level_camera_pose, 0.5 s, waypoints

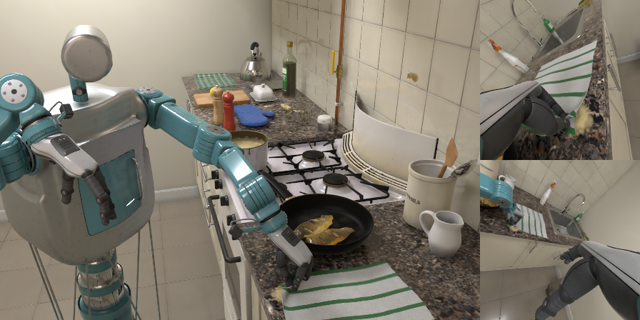R -290 395 691, 0 100 0, 84 0 -55, 96, tips 15 -12 123, 21 106 124, 4 106 125. L 99 667 784, 1 100 -1, -82 1 57, 0, tips 15 -36 124, 17 -49 125, 7 -44 63. Camera 1592, -1 41 91, 100 3 0
R427599423500600500584500445096t500500500i500500500m500500500 L525667446501600499418501557000t500500500i500500500m500500500

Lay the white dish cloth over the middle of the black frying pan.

R428599423 L525661447500600500418501557000t505464482i507532480m500499500
